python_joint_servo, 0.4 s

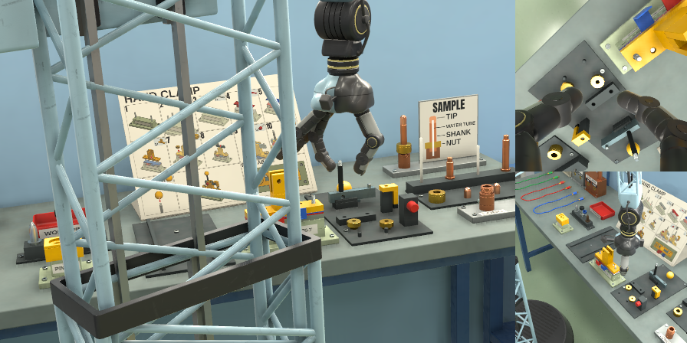R joints 78 61 2 112 -4 8 -97, 203 -534 149, 2 2 -100, 91 42 3, 38, tips 0 -33 175, 30 124 157, 0 29 177, -30 123 159. Torso joints 899. Camera -952 478 585, 79 -55 -28, -59 -81 -7
arm.servo_j([1.357, 1.064, 0.041, 1.954, -0.073, 0.143, -1.698])
arm.gripper.move(0.038)
arm.move_thumb(0.000, -0.033, 0.175)
arm.move_index(0.030, 0.124, 0.157)
arm.move_middle(0.000, 0.029, 0.177)
arm.move_ring(-0.030, 0.123, 0.159)
torso.move(0.899)

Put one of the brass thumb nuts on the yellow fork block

arm.servo_j([1.401, 1.183, 0.000, 1.764, 0.098, 0.190, -1.471])
arm.gripper.move(0.041)
arm.move_thumb(0.000, -0.033, 0.176)
arm.move_index(0.030, 0.125, 0.157)
arm.move_middle(0.000, 0.031, 0.178)
arm.move_ring(-0.030, 0.125, 0.157)
